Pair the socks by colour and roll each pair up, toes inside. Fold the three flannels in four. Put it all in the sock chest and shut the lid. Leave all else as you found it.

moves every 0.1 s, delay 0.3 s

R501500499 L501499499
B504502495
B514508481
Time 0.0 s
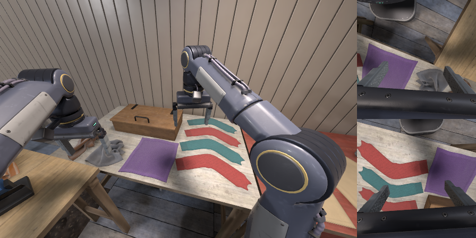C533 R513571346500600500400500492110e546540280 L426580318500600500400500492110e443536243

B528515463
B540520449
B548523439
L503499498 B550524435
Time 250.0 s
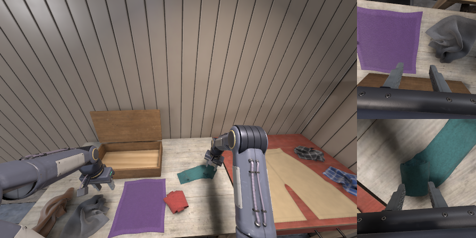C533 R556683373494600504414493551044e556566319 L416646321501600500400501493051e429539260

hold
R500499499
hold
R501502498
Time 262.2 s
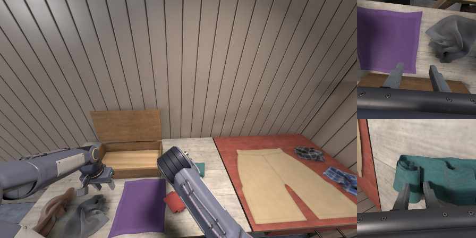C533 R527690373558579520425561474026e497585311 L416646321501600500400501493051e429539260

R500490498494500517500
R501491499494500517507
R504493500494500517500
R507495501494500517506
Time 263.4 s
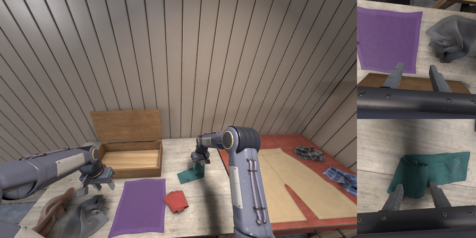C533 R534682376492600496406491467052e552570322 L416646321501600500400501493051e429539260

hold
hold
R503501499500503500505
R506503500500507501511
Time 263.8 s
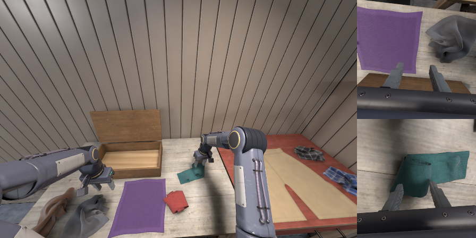C533 R536682377487599495407486467052e557571322 L416646321501600500400501493051e429539260

R508506500500512502500
R509510500500515502514
R509514500500515502500
R507516500500513502500
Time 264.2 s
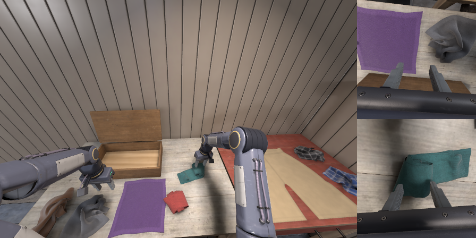C533 R538683377486599496405485474057e558571323 L416646321501600500400501493051e429539260

R506518500500509501500
R503518499500506500500
R500514499
R499510499
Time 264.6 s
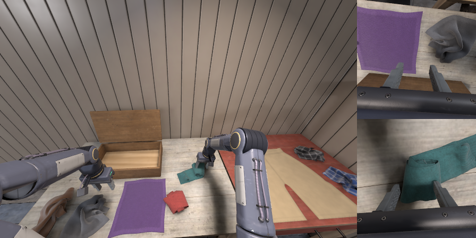C533 R541689377482598499402482494066e560574324 L416646321501600500400501493051e429539260

R499507499
R499504500
R499502500
hold
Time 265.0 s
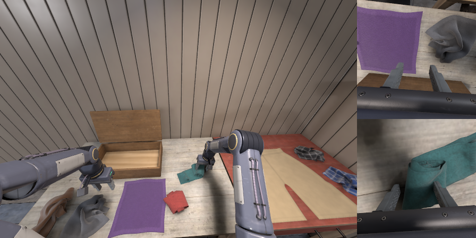C533 R541695377482598499402482497066e560578326 L416646321501600500400501493051e429539260

hold
hold
hold
R500500499
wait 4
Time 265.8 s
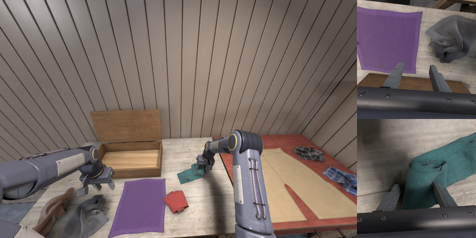C533 R541696377482598499402482497066e560579327 L416646321501600500400501493051e429539260

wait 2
R498500499500500499482
R495500499
R491499499500500500465
R490498499
R489498498500500500490
R490499498500500499490
R492499499500500499490
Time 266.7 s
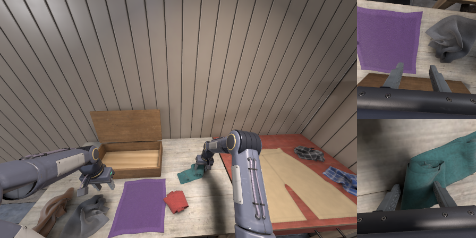C533 R539695377482598499402482497058e559578327 L416646321501600500400501493051e429539260

R494499499500500500490
R497500499500500500490
R499500499500500500490
R500499499500500500490
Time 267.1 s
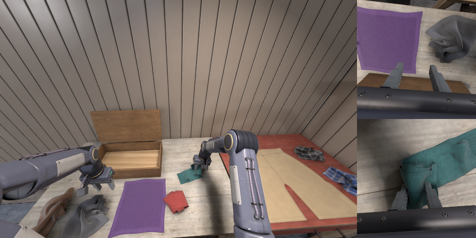C533 R535695377483599499402483497032e556578327 L416646321501600500400501493051e429539260

R500499499500500500490
R500500499500500500490
R500500499500500500490
R500500499500500500491
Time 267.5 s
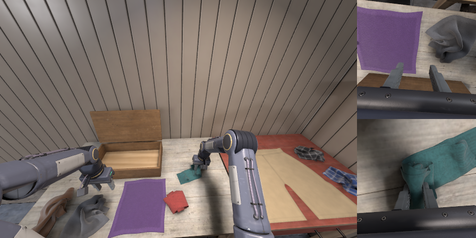C533 R534695377483599499402483497023e555578327 L416646321501600500400501493051e429539260

R500499499500500500492
R500500499500500501492
R500500499500500501492
R501500499500500500492
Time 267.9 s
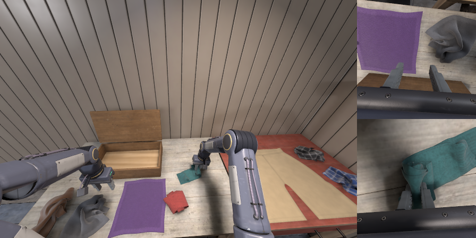C533 R534695377483599499401483497015e555578327 L416646321501600500400501493051e429539260

hold
hold
hold
R499498499501499497500
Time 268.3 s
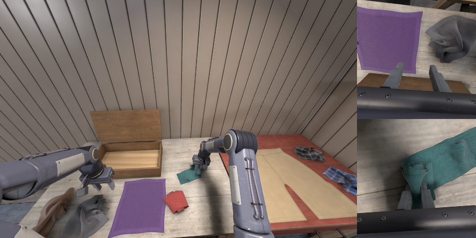C533 R534695377483598499402483497015e555578327 L416646321501600500400501493051e429539260

R499496499501498493500
R497493499501496489500
R495491498501495485500
R494489498502494484500
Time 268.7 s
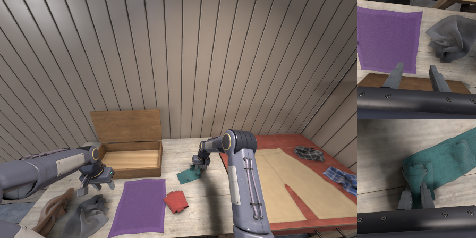C533 R533694377485599500401485497014e554577327 L416646321501600500400501493051e429539260

R493489497502494484500
R491489496502494484500
R489489496503493483500
R489491495503493483500
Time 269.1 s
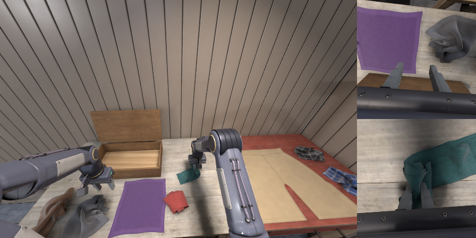C533 R532691377506600501401506489014e540574324 L416646321501600500400501493051e429539260

R489494495503493484500
R490497496503493485500
R489499496504492484500
R489501496505492484500
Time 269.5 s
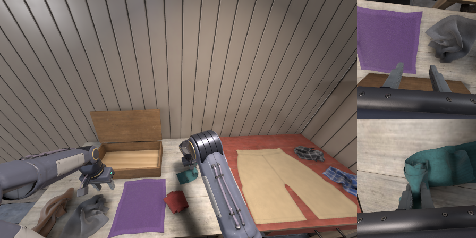C533 R527687375529595507407530480013e522573319 L416646321501600500400501493051e429539260

R489501496505493484500
R490502496505494485500
R490503496506493486500
R490505496506493487500
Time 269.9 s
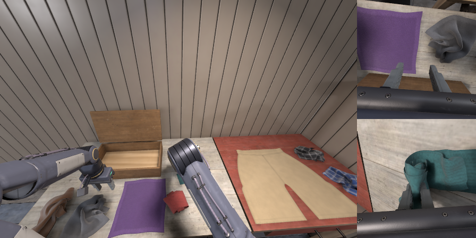C533 R522687374549586517419552473013e506578313 L416646321501600500400501493051e429539260

R491506495506494487500
R491508496505495488500
R493508496504496489500
R495506497504497492500
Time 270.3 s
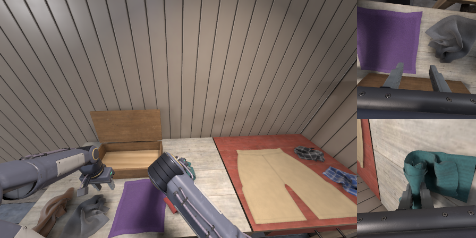C533 R518689372563572528434569471013e491586305 L416646321501600500400501493051e429539260

R497504498503497495500
hold
hold
hold
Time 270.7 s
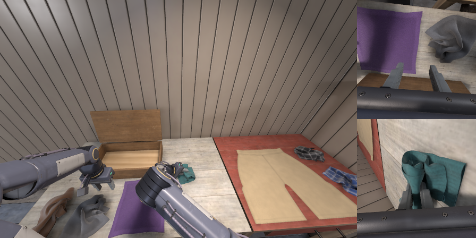C533 R515692371571561536445579473013e482597299 L416646321501600500400501493051e430539260

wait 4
R500499499500500499500
hold
R501500499
hold
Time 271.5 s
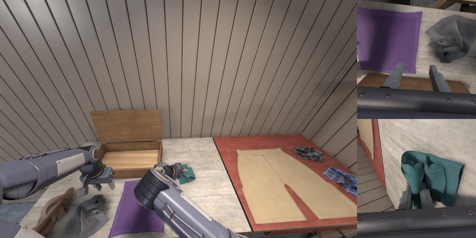C533 R514692371571560537447580472013e481598298 L416646321501600500400501493051e430539261

hold
hold
hold
hold
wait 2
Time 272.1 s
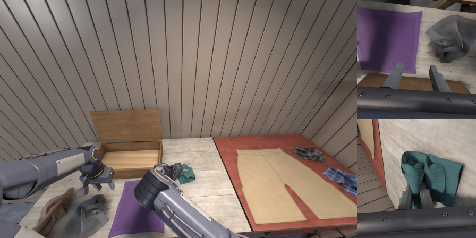C533 R514692371571560537447580472013e481598298 L416646321501600500400501493051e430539261

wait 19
R499499499
R497498498501500499500
R496498497501501498500
R496498497501501498500
R496500498501500498500
R497501498501500498500
R498502499
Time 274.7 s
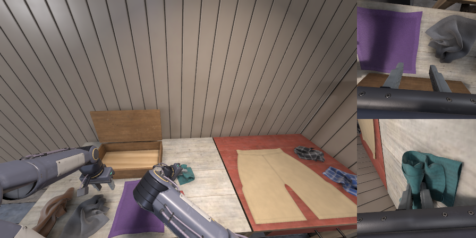C533 R513692371572558537448581473013e480599297 L416646321501600500400501493051e430539261

R499502499501500499500
hold
hold
hold
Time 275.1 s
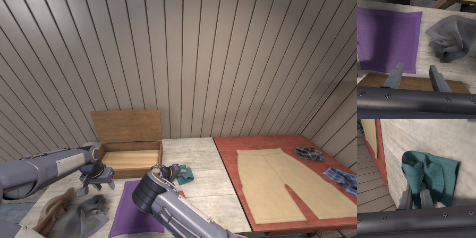C533 R511693370574556537450583474013e479601297 L416646321501600500400501493051e430539261

R501500499
hold
R501500499500500500519
R501498499
R501495499
R499494498499500502500
R497496497497499505500
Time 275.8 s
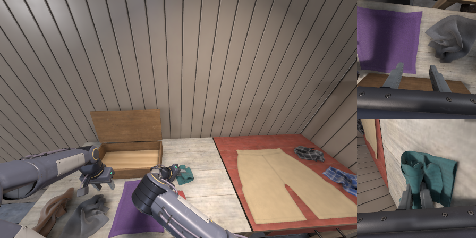C533 R511693370574556538450583475013e478602296 L416646321501600500400501493051e430539261

R495498496495499509500
R493497495493500513500
R492496495492500515500
R493495495492500516503
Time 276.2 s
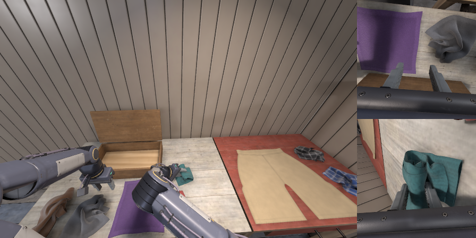C533 R510692369571560537447580472032e480599297 L416646321501600500400501493051e430539261

R495494496492501516500
R497492497492502516505
R498490498492502516500
R499489498492501516504
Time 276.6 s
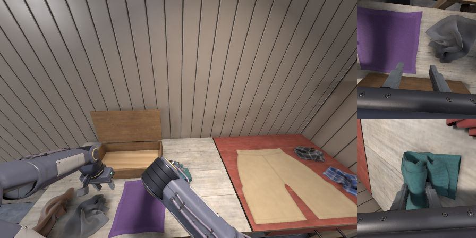C533 R507690367556578529431563464033e487586301 L416646321501600500400501493051e430539261

R501490498492501516500
R501491499493502516506
R503492500493503516500
R505493501492503517506
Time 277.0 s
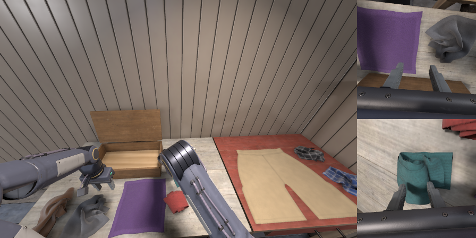C533 R505686367536592517418540459041e502575307 L416646321501600500400501493051e429539260

R509494502492503517500
R513494503493503516505
R516495504494503515500
R517496505495502514500
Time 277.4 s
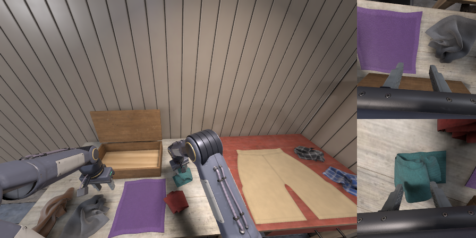C533 R507683367514599506410515459053e520568314 L416646321501600500400501493051e429539260

R514497504496502511500
R510498503496502508500
R505498501498501505500
R503499500499500502503
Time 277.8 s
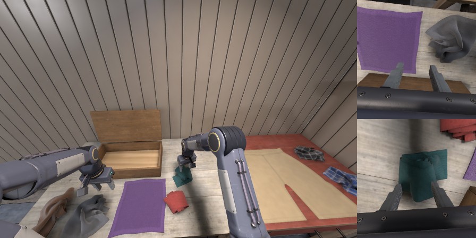C533 R513681369493600497408492462058e539568319 L416646321501600500400501493051e429539260

hold
hold
hold
hold
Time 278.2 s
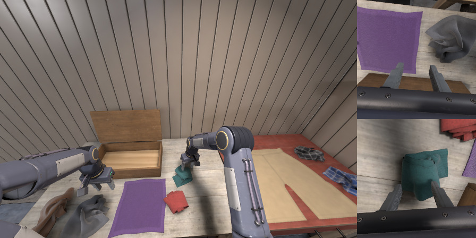C533 R515681370487599494408486464058e546569321 L416646321501600500400501493051e429539260

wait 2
R501503500500500501500
R501507501499501503509
R502512502499502504500
R502515503499502504500
R502518502499502503500
